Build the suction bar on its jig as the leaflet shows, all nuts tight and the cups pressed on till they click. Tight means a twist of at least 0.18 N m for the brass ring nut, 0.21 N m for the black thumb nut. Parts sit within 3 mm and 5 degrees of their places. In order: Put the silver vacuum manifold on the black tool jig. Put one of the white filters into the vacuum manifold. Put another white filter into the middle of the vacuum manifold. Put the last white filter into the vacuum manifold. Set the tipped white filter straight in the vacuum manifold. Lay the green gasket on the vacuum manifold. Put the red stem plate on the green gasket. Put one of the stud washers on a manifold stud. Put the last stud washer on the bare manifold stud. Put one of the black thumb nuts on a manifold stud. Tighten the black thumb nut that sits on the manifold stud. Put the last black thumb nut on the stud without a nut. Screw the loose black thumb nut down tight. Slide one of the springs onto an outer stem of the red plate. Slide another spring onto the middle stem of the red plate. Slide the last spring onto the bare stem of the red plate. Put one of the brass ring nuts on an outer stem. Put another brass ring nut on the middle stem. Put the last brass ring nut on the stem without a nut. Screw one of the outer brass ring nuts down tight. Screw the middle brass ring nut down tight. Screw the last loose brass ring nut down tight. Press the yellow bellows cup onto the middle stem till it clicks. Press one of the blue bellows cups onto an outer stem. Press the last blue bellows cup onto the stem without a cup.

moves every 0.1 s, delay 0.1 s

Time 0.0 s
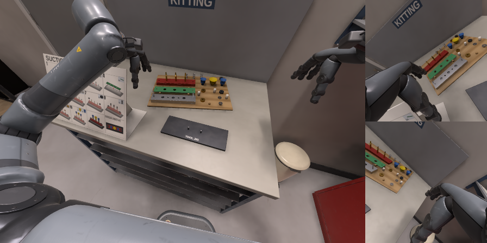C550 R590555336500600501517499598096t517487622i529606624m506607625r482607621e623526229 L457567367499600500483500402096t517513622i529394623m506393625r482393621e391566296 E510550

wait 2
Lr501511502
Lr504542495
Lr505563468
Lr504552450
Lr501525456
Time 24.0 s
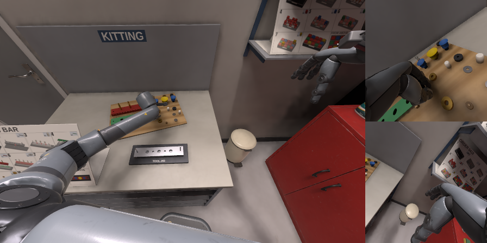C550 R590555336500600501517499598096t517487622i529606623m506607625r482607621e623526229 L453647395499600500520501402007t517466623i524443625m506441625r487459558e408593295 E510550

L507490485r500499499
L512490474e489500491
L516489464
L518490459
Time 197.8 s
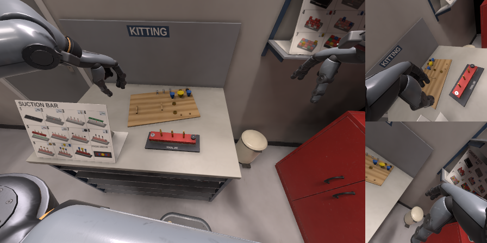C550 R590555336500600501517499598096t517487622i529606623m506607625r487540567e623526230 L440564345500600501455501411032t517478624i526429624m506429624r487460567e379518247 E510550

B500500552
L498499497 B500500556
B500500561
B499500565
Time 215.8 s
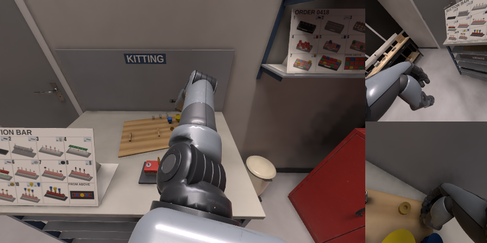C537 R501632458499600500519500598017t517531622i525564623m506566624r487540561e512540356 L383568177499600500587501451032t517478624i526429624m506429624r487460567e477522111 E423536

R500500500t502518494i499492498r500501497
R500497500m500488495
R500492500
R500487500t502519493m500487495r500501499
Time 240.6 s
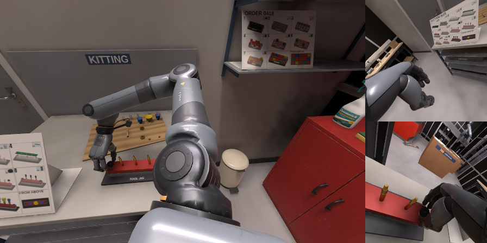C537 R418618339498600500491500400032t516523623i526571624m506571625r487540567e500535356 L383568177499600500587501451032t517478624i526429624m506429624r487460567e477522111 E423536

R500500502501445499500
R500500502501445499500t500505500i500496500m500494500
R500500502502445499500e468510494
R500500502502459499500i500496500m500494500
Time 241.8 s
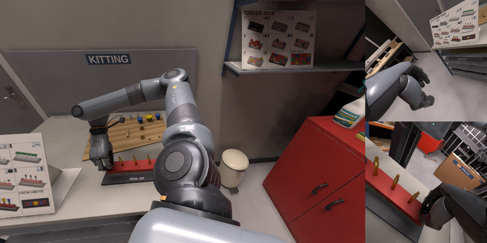C537 R418618339500600501494501400018t516529623i525564624m506564624r487540562e497537356 L383569177499600500587501451032t517478624i526429624m506429624r487460567e477522111 E423536

R500500498500555501500t503519494i499493498m500490496r500500497 L500500499
R500500498499551500500t502517495i500494499m500491497 L500500499
R500501498499544500500t502515496i500495499m500492497r500501497 L500500499
R500501498500540500500t502513497i500496499m500493498
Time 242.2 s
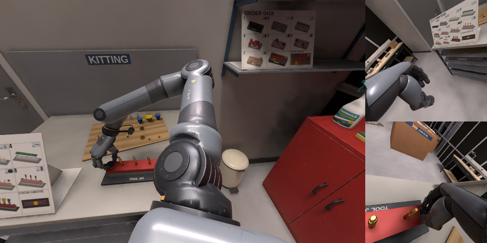C537 R418618339500600500432500426018t516529623i525564624m506564625r487540559e509532354 L383569177499600500587501451032t517478624i526429624m506429624r487460567e477522111 E423536

R499501498500535501500t502512497m500494498
R499501499500529501500t502511497i500497499r500501499
R500501499500525501500t502510497i500498499r500502499 L499500501
R500500499500525501500m500495498
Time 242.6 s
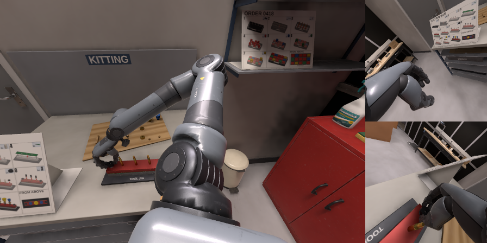C537 R418618339500600500406500467019t516528623i525564624m506564625r487542557e518528351 L383568177499600500587501451032t517478624i526429624m506429624r487460567e477522111 E423536

R499500498500525500500t501512497i500497499m500494498
R499500498500526500500t502516496i500494499m500492497
R499500498500528501500t502520494i499493498m500490496
R499500499500529501500t503519494
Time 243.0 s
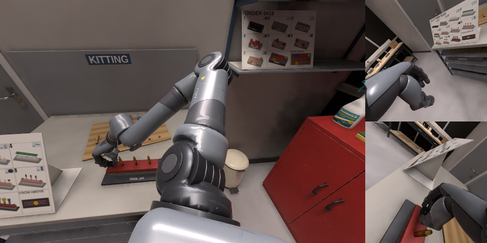C537 R418618339500600500400500505019t516528623i525564624m506564625r486543556e520526350 L383568177499600500587501451032t517478624i526429624m506429624r487460567e477522111 E423536

R499500499500534500500t503518495
R498500499501544500500t503517496i500495499m500491497
R498500499501551500500t503516496
R498500500501554500500e462522514
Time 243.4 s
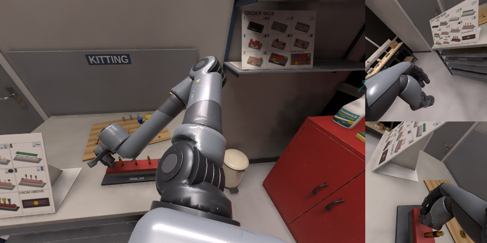C537 R417618339499600500420500560019t516528623i525564624m506564625r486543556e516529352 L383568177499600500587501451032t517478624i526429624m506429624r487460567e476522111 E423536

R498500501501554500500t503514496i500496499m500492497
R498500501501554499500t502512497m500493498
R499500501500555499500t501507499i500498500m500496499
R499499501501554499500t500501500i500501500m500499500
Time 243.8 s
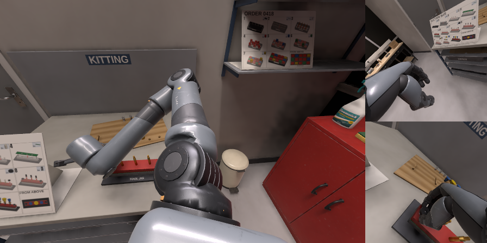C537 R417618340498600499499501600019t516528624i525564624m506564625r486543556e494541357 L383569177499600500587501451032t517478624i526429624m506429624r487460567e477522112 E423536

R499499501501543498500t501500500m500501500
R499499500501522499500t501499500i500502500m500502500
Rt501499499i500503500m500502499
R501500499500500499500t500498499i500503500m500502499
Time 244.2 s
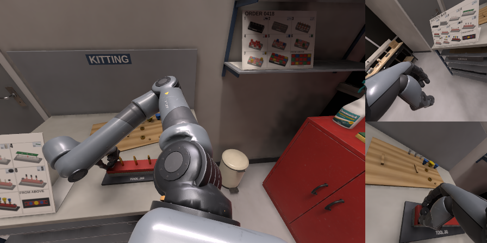C537 R417618340498600500538500593023t517526624i525566624m506567625r486543556e485544356 L383569177499600500587501451032t517478624i526429624m506429624r487460567e477522111 E423536

Rt500496500i500505500m500505499r500499503
Rm500504500r500499505
Rr500499505
R500500500500499500500r500499505
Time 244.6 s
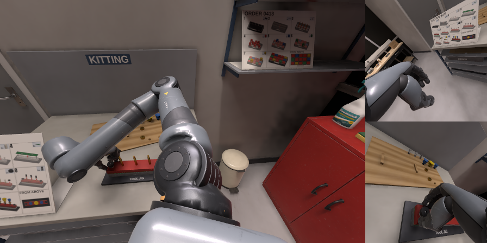C537 R417618339499600500537500593031t517523624i526570624m506571624r487542560e485545356 L383569177499600500587501451032t517478624i526429624m506429624r487460567e477522111 E423536

R500500500500498500500r500499505e501496500
R501501500500487500500r500499504e508494501
R500500499500467500500r500499503
R501500499499452500500
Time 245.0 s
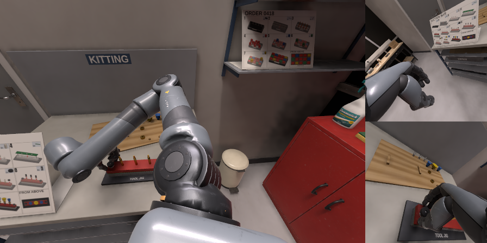C537 R417618339499600500523500597032t517522624i526571624m506571625r487541565e486543356 L383569177499600500587501451032t517478624i526429624m506429624r487460567e477523111 E423536

R501500499499447500500
R501500499500446501500
R501500498500446501500
R501500498499445501500
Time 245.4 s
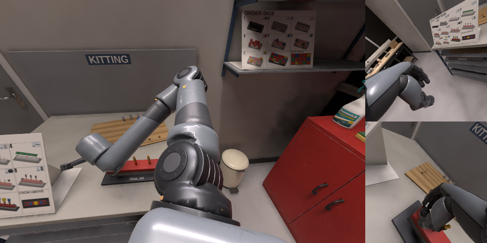C537 R417618339500600500447500585032t517522624i526571624m506571625r487540566e504537356 L383569177499600500587501451032t517478624i526429624m506429624r487460567e477522111 E423536

R501500499499445500500
R502499500500451501500
R501499501499462501500
R501500501499469500500
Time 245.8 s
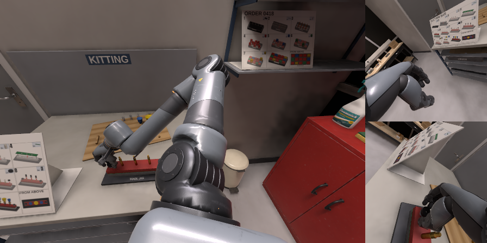C537 R418618339500600500402500519032t517522624i526571624m506571625r487540566e519527351 L383569177499600500587501451032t517478624i526429624m506429624r487460567e477522111 E423536

R500500501499472500500
R500499501499474500500e497494499
R500499501500475501500
R501501501500476500500
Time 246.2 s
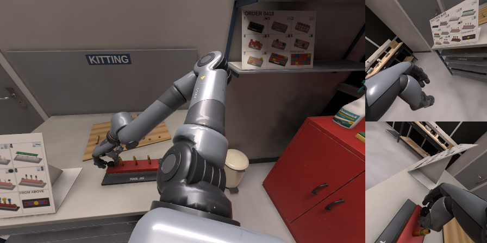C537 R418618339500600500401500483031t517523624i526571624m506571625r487540566e519526350 L383569177499600500587501451032t517478624i526429624m506429624r487460567e477522111 E423536

R501500501500477500500
R501500499500475500500
R501500499500470500500
R501500499500465499500
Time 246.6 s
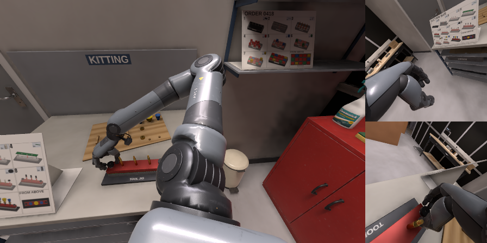C537 R418619339499600501417499443032t517522624i526571624m506571625r487540566e515529352 L383569177499600500587501451032t517478624i526429624m506429624r487460567e477522111 E423536

R500499499500460499500
R500499500499453499500
R501500501499448499500
R500501501500446500500
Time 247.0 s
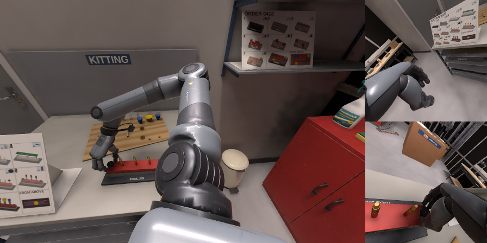C537 R418618339499600500462499408032t517522624i526571624m506571625r487540566e507534355 L383569177499600500587501451032t517478624i526429624m506429624r487460567e477522111 E423536

R500501501501445499500
R500500502501445499500
R500500502501446499500t500504500i500497500m500497500
R500500502501446499500t500506500i500496500m500495500e467512494
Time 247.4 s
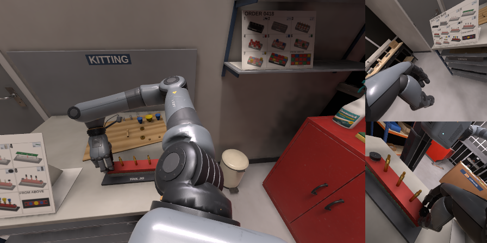C537 R418618339498600499541500409032t517522624i526571624m506571625r487540566e491544357 L383569177499600500587501451032t517478624i526429624m506429624r487460567e477522111 E423536

R500500501502451499500i500496500m500495500
R499500501502472499500t500500499i500496500m500495500
R500500500502498499500t500505498i500499499m500499499
R502500500501525499500t501516495i500494498m500495497r500500498
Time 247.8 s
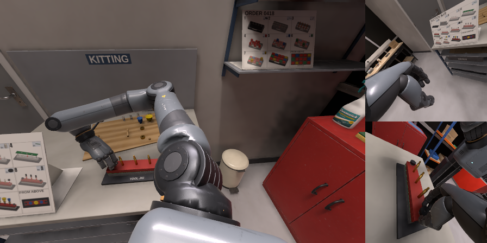C537 R418618340499600500580501441022t517526623i525566625m506565624r487540566e480548355 L383568177499600500587501451032t517478624i526429624m506429624r487460567e477522112 E423536

R502501500500545500500t502522493i499491497m500492496r500500497
R502501500500553500500t504527491i499489497m500490496
R503500499500555500500t505530489i499486496m500489496r500500497
R503500498500555500500t506532487i499484495m500488495r500500497
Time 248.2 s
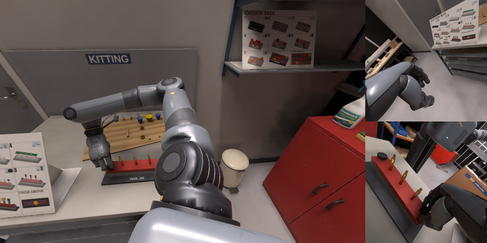C537 R418618339499600500520501402017t515530623i525565624m506563623r487540563e493543357 L383568177499600500587501451032t517478624i526429624m506429624r487460567e477522111 E423536

R503500498500555499500
R502500498499555500500t507529489i499487496m500490496r500500497
R502501497499554500500t507525491i499489497m500492497
R502501497500547500500t506521493i499491498m500494498r500501497
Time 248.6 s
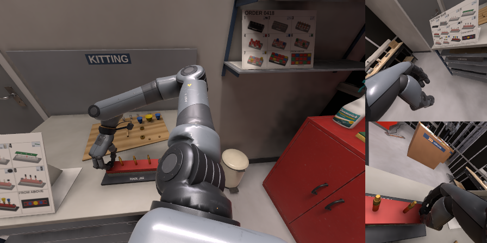C537 R418618339499600500451500413017t515530623i525565624m506563623r487540560e505536356 L383568177499600500587501451032t517478624i526429624m506429624r487460567e477522111 E423536

R501501497500540500500t505518494i499493498m500495498
R501501497500535500500t505515496m500496499r500501498 L500500499
R501501497500530500500t504513496i499494498m500497499r500501499
R500501497500526501500t503512497m500498499r500501499 L500500499
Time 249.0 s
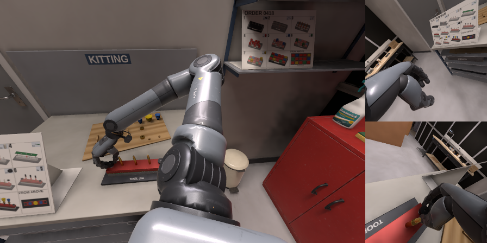C537 R418618340500600501409500459018t517529623i525565624m506563623r487542557e517526351 L383568177499600500587501451032t517478624i526429624m506429624r487460567e477522111 E423536

R500501497500524501500r500501499
R500500496499523501500t503515495i499493498m500497498
R499500496499524500500t504519494i499491498m500495498
R499501496500527500500t505520493i499491497m500494497
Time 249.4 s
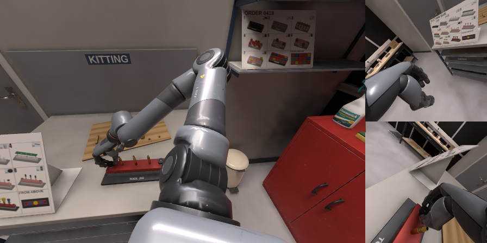C537 R418618339500600500400500494018t516529623i525565624m506563623r486543556e519524349 L383568177499600500587501451032t517478624i526429624m506429624r487460567e477522111 E423536

R499500496500529501500t505522493i499490497m500493498
R498500496500531501500
R497500496500539501500t505522492m500493497
R497500497500548501500m500494497
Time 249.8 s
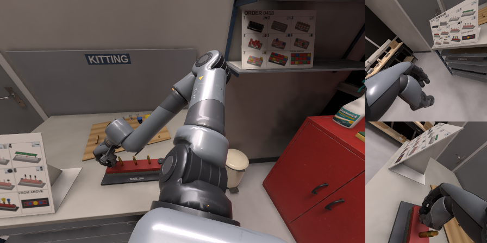C537 R418618339500600500406500535018t516529623i525565624m506563623r486543556e518525350 L383568177499600500587501451032t517478624i526429624m506429624r487460567e477522111 E423536

R497500498500553500500t505520493i499491497e470530516
R496499498500554500500t505519494m500495498
R496499499501554500500
R496499500501554500500t504517495i499492498m500496499e449532504
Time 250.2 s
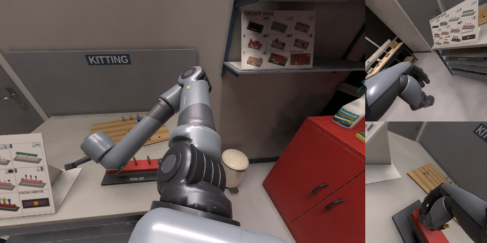C537 R418618339499600499459501591018t517529623i525565624m506563623r486543556e507537356 L383569177499600500587501451032t517478624i526429624m506429624r487460567e477522111 E423536

R496499500501555499500t502507498i500497499m500498499e450528500
R496499501502553499500t500499500i500501500m500501500e456522497
R497499501502536500500i500501500 L499501501
R498499501501514500500t501499500i500502500m500501500
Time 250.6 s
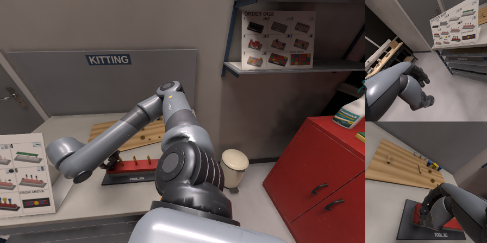C537 R418619339499600500537501593022t515527623i525566624m506565623r486543556e486550356 L383569177499600500587501451032t517478624i526429624m506429624r487460567e477522111 E423536

Rt501498500i500502500m500501500
Rt501498500i500503500m500502500
Rt501498500i500501500m500502499
hold
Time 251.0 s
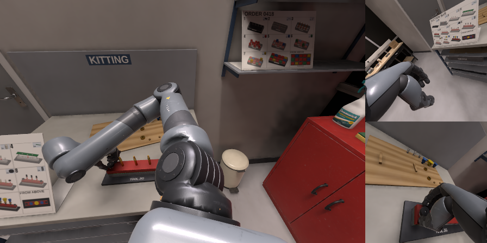C537 R417618339499600500540501592026t516525623i526569624m506567623r486543556e485550356 L383569177499600500587501451032t517478624i526429624m506429624r487460567e477522111 E423536

Rt500498500i500501500m500502500r500499503
R500500500500498500500m500502501r500498506
R500500500500495500500i500502501m500503502r500498508
R500501500500479500500r500499506
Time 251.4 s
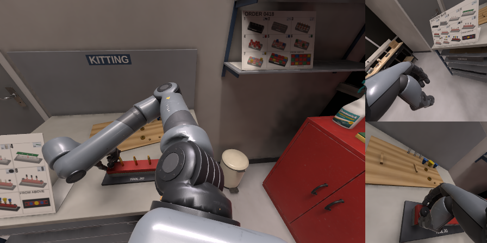C537 R417619339499600500538500593029t517523623i526570624m506569623r487541560e486550356 L383569177499600500587501451032t517478624i526429624m506429624r487460567e477522111 E423536

R500501499500460500500r500500504
R501500499500449500500
R501499499500446501500r500500502 L501499500
R502500499500445501500
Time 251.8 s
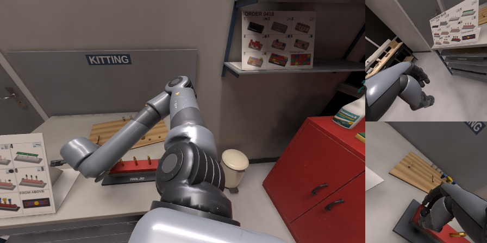C537 R417619339500600500479500598031t517523623i526571625m506571624r487541566e496545357 L383569177499600500587501451032t517478624i526429624m506429624r487460567e477522111 E423536

R501500498499446500500
R501500498499446500500
R501500499499446501500
R501499500500453501500
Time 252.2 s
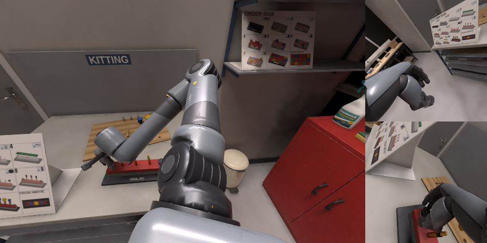C537 R417619338500600500414500552031t517523623i526571625m506571624r487540567e514532354 L383569177499600500587501451032t517478624i526429624m506429624r487460567e477522111 E423536

R501499501500464501500
R501500502499470500500
R501500501499472500500
R500499501500475501500
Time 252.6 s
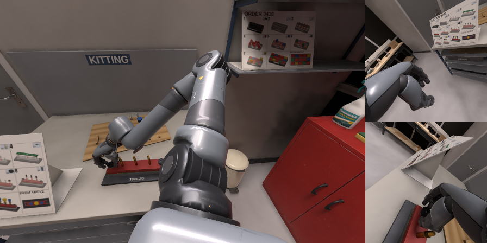C537 R418619339500600500400500500031t517523623i526571625m506571624r487540567e519526350 L383569177499600500587501451032t517478624i526429624m506429624r487460567e477522111 E423536

R500499501500477500500t500499501
R502500501500478500500
R502500500500478500500
R501500500500476500500
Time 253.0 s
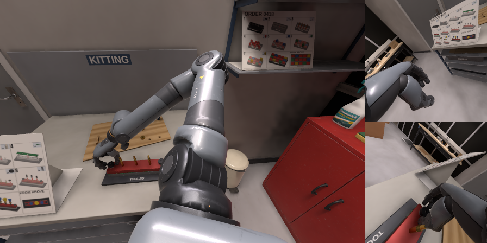C537 R418619339499600501406499466032t517522624i526571625m506571624r487540567e518526351 L383569177499600500587501451032t517478624i526429624m506429624r487460567e477522111 E423536

R500500499500470499500
R500500499499464499500
R500500499499458499500
R500500500500452500500
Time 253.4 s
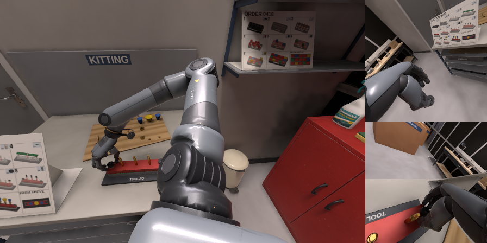C537 R418619339499600500439500421032t517522624i526571625m506571624r487540567e510533355 L383569177499600500587501451032t517478624i526429624m506429624r487460567e477522111 E423536

R500500501500448500500
R501500501500446499500e463534507
R501500501501445499500
R501501502501445499500
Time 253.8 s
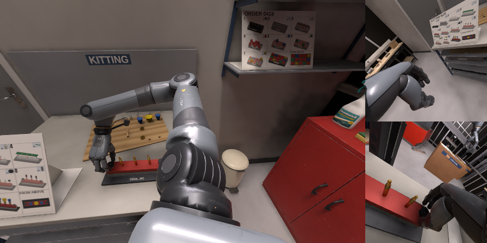C537 R418618339498600499503500400032t517522624i526571625m506571624r487540567e499542357 L383569177499600500587501451032t517478624i526429624m506429624r487460567e477522111 E423536

R499500502501446499500t500506500i499495500m500496500e460518496
R499501502502446499500i499494500m500495500
R499500501502455499500t500506500i499494500m500495500
R500500501502477498500t500504499i500497499m500498499
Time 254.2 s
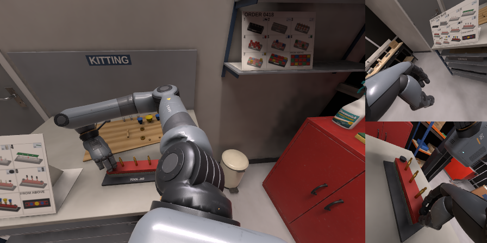C537 R418619339498600499574501433023t517527624i525567625m506567625r487540567e484551356 L383570177499600500587501451032t517478624i526429624m506429624r487460567e477522111 E423536

R501500501501504499500t501514496i499492498m500495498r500500498
R502501500501530500500t501520494i499490497m500493497r500500497e514492503
R502501500501547500500t501515495i499492498m500494498
R502500499500554500500t503515496i499492498r500500497
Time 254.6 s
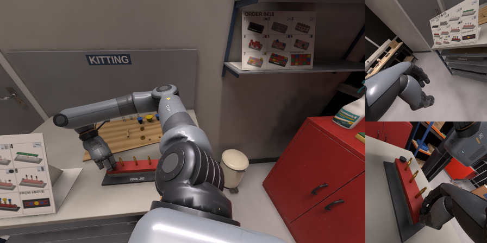C537 R418618339499600500552501415018t515529623i525565625m506564623r487540564e487549356 L383569177499600500587501451032t517478624i526429624m506429624r487460567e477522111 E423536

R502500498500555500500t504516495m500494498r500500497
R501500498500555500500t504518495i499491497
R501500498499555500500t504518495i499492498r500500497
R501500498499555500500t503517496m500495499
